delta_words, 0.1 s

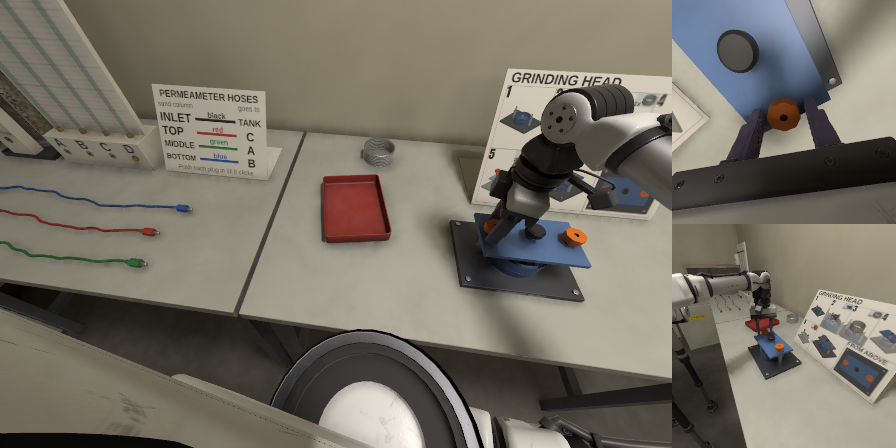R 305 390 301, 0 100 0, -44 0 -90, 46. Base. Camera 490, 0 78 62, 100 0 0

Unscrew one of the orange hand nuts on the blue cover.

R cw 19 close 40 B500500500
